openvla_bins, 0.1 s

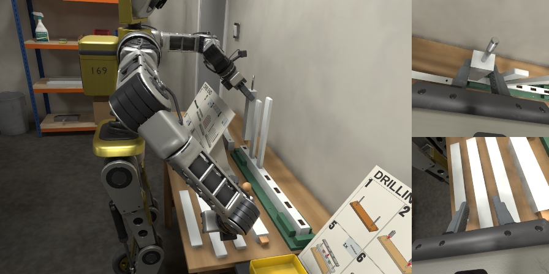R 29 227 776, -19 35 92, 98 -4 22, 46. L 163 -157 1116, 65 61 45, 22 41 -88, 36. Base. Camera 588, 5 -91 -41

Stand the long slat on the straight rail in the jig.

128 131 130 128 127 128 107 128 128 128 128 128 128 59 128 128 128
